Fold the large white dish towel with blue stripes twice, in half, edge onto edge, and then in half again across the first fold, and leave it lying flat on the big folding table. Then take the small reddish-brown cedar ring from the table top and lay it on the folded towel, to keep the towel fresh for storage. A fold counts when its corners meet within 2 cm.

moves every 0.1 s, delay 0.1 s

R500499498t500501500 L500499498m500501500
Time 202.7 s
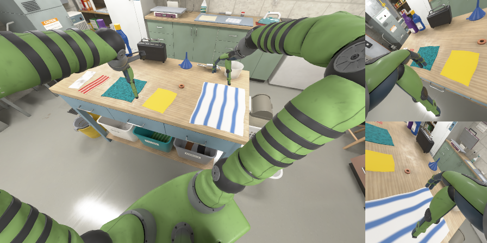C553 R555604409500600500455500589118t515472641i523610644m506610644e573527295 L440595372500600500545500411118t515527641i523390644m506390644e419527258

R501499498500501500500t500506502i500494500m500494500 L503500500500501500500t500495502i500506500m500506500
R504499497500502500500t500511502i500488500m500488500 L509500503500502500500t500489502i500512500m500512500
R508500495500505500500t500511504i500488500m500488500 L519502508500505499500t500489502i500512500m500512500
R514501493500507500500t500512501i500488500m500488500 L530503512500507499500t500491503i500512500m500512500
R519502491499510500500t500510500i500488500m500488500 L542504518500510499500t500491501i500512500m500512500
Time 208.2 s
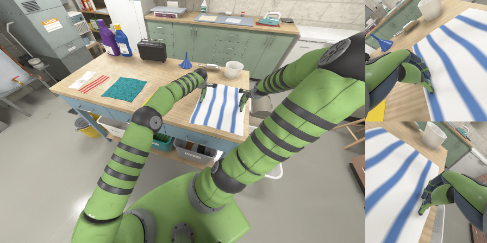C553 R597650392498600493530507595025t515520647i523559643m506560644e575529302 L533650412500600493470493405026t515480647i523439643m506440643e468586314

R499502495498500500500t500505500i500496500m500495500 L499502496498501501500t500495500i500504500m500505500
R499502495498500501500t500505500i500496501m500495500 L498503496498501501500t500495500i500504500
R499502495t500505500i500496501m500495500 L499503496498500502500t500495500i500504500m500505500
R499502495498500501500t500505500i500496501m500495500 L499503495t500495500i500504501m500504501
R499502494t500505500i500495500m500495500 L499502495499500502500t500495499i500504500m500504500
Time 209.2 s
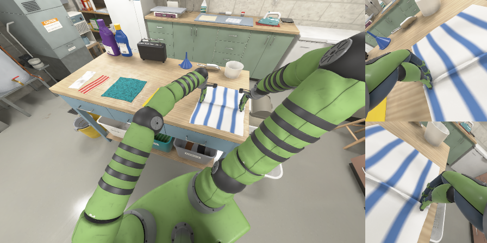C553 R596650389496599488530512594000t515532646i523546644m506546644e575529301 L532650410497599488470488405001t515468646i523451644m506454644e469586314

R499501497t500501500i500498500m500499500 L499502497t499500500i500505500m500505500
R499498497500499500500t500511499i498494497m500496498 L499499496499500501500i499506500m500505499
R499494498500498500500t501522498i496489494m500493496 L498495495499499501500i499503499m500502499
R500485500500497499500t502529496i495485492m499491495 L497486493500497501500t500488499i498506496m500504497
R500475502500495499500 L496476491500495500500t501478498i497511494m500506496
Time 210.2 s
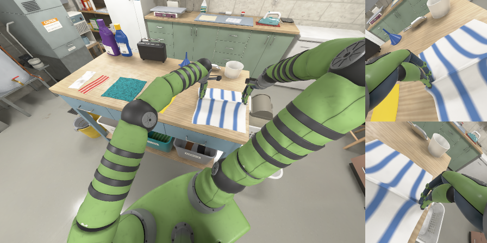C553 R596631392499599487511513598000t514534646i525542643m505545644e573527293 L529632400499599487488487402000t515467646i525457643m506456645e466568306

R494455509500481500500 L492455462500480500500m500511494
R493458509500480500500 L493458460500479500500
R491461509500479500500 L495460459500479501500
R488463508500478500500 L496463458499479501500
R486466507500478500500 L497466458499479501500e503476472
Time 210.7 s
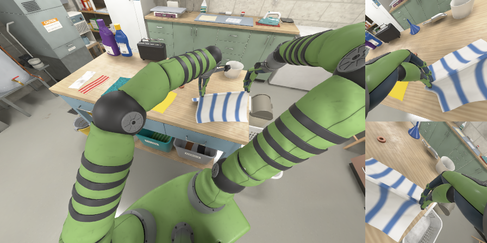C553 R593613396503599487479513597000t514535646i524542643m505545644e573527292 L527613383503599487520487403000t515466646i526457643m507456645e466550291

R485469506500479500500 L498469458500478500500e503479474
R483472506500479500500 L500472458500478500500
R481475504500479500500 L502475458500479501500
R479477503500479500500 L504477459499479501500
R479481502499480500500 L504480462499480501500
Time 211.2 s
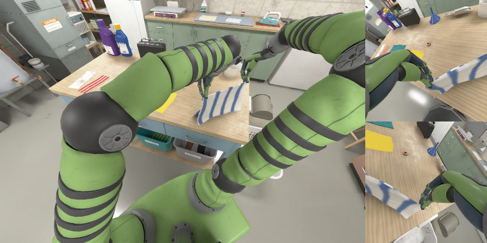C553 R586601399507599489451513586000t513535646i524542643m505545644e573527294 L527602366507599489549487414000t515466646i526456643m507455645e467543281

R481484501499482500500 L504484465499482500500
R485489501500486500500 L503489473500487500500
R489493500500490501500 L502492481500491501500
L501495489499495501500
R497499499 Li493514493
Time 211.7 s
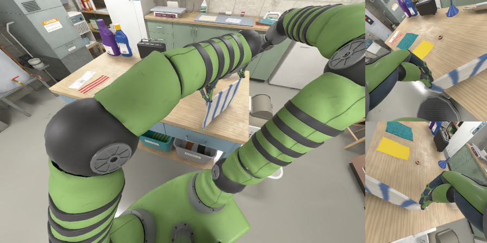C553 R579595400509599491432513572000t513535646i524542643m505545644e573528297 L529596354509599491568487428000t515466646i526456643m507455645e471539273

hold
hold
hold
Li497516491
hold
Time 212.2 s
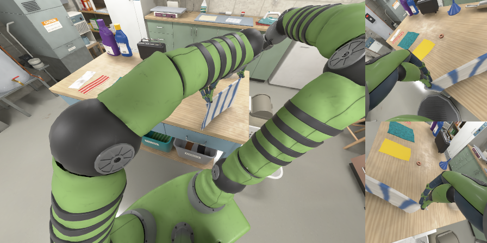C553 R578595400509599491432513572000t513535646i524542643m505545644e573528297 L529596354509599490568487428000t515466646i523455644m507455645e471539273

hold
Li493514493
hold
R500499499
hold
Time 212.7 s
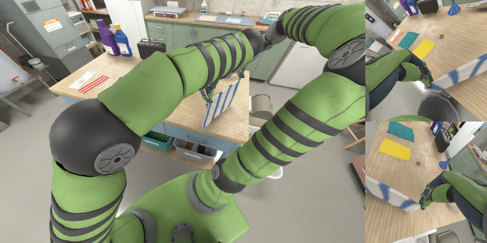C553 R578595400509599490432513572000t513535646i524542643m505545644e573528297 L529596354509599490568487428000t514466646i524456644m507455645e471539273

Li495515492
hold
hold
Li493514493
Li493513493
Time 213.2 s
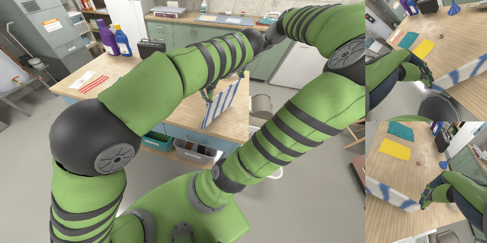C553 R578595400509599490432513572000t513535646i524542643m505545644e573528298 L529596354509599490568487428000t515466646i526457644m507455645e471539273

hold
hold
hold
hold
hold
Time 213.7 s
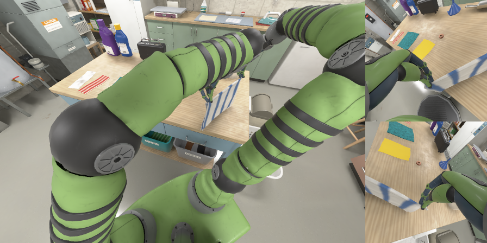C553 R578595400509599490432513572000t513535646i524542643m505545644e573528298 L529596354509599490568487428000t515466646i526457644m507455645e471539273

hold
hold
Lt502472495
hold
hold
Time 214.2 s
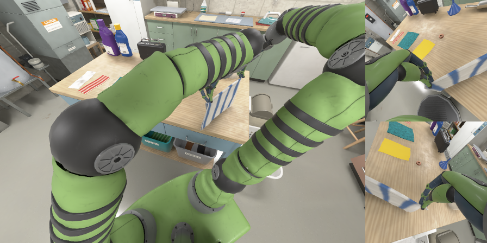C553 R578595400509599490432513572000t513535646i524542643m505546645e573528298 L529596354509599490568487428000t515466646i525457644m507455645e471539273

hold
hold
hold
hold
hold
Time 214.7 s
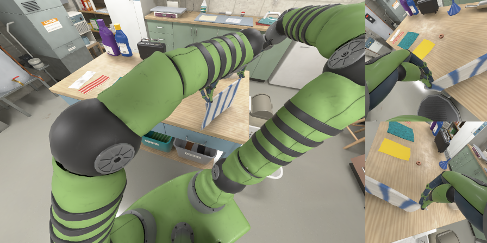C553 R578595400509599490432513572000t513535646i524542643m505546645e573528298 L529596354509599490568487428000t515466646i525457644m507455645e471539273

hold
hold
hold
R496502503499500499500 L496503502500500499500
R492506507498500497500 L492507506498500498500
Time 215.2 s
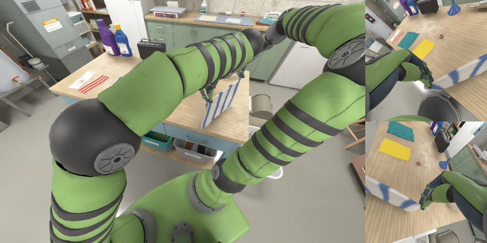C553 R578596400509599490432513572000t513535646i524542643m505546645e573528298 L529596354509599490568486428000t515466646i525457644m507455645e471539273

R485513515496500496500 L484514514496500496500
R479519521495500495500 L478519520495500495500
R476525525494500494500 L475525524494500494500
R474527526494500494500 L473528526494500494500
R474529525494500494500 L473530526493500494500
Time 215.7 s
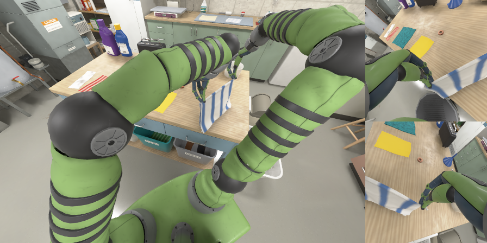C553 R570605409516597482434525571000t513535646i524542643m505546645e572531311 L521605363516597482567476430000t515466646i525457644m507455645e465541280

R475530525494500494500 L474531525493500494500i493514493
R475530525494500493500e494516540 L474531525494500494500
R475530525494500493500 L474531525494500493500i494514492
R475530525495500494500 L473531525494500493500i496516492
R475531525495499494500 L473532525493500494500
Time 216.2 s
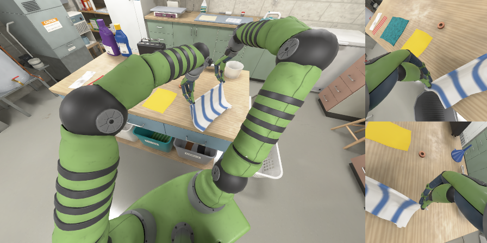C553 R559619421526592472437538567000t513535646i524542643m505546645e569538329 L510619374526593472564462433000t514466646i522456644m507455645e457548291

R476530525494499494500 L474532525494500494500i496516491
R476531525494500494500 L474532525494500494500
R476531525494500494500 L474532525494500494500
R475531525494500494500 L474532525494500494500
R475530525494500494500 L474532525494500494500
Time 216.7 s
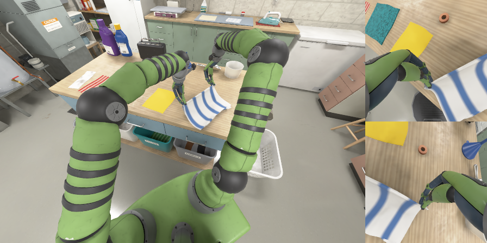C553 R548633432534586463441551563000t513535646i524542643m505546645e560550348 L499633386534587464560450437000t514466646i523456644m507455645e451559303

R475530525494500494500 L473532524494500493500
R476528524495500494500 L474530524494500494500
R477525522496500495500 L475526523495500495500
R479518520498499496500 L479519520497500497500
R482511517499499498500 L481512517498500498500
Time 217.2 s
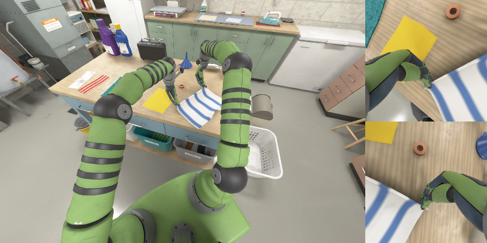C553 R538646443541580456445560558000t513535646i524542643m505546645e548567363 L489646396541580456555440442000t514466646i523456644m507455645e446575314

R487505512 L486506512
R491502508500500500500 L489504508
R495500504
hold
hold
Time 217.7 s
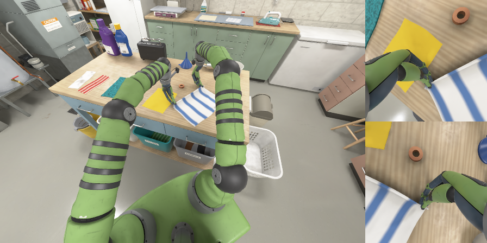C553 R534647447542579456446561558000t513535646i524542643m505546645e544573367 L485647400542579456555439443000t514466646i523456644m507455645e446581317

hold
hold
Rt503524497i495489494m500491495 Lt502475496i496513492m499510494
Rt502509499i498501497m501501497 Lt501490500i498501497m499499497
Rt502490501i500515500m501512499 Lt501509501i500485500m499488499
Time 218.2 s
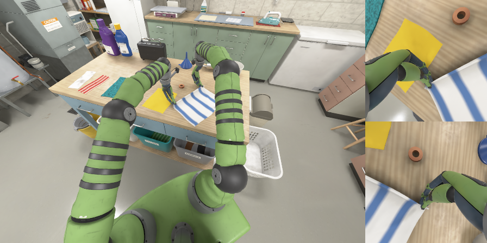C553 R534647447542579456445561558000t513536646i522544644m505547645e544573367 L485647400542579456555439443000t514465646i524455644m507453645e446581317

Rt502482500i501519500m501516499 Lt500517501i500483500m499482500
Rt501479500i500520501m500515500 Lt501521500i500482500m500485499
Rt500488499i500510500 L500499499t500512500i500490500m500490499
R499499498t500496500 Lt500504500i500497500m500493500
Ri500499500m500504501 Lm500494501
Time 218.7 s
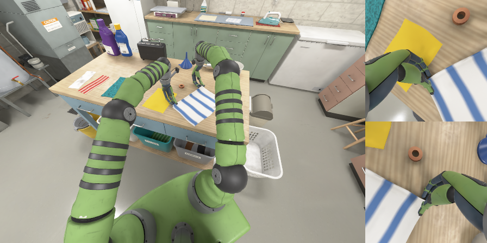C553 R534647447542580456445561558031t515518647i523565643m506562643e544573367 L485647401541580456555439443032t515483647i523435644m506438642e446581317

Rm500505501 Lt500499500i500501500m500494501
Lm500494502
Rm500505502 L499500499500500499500m501494502
R498498500m500505502 L498499500501500499500m501494502
R497496501m500506502 L497497501502500499500m501494502
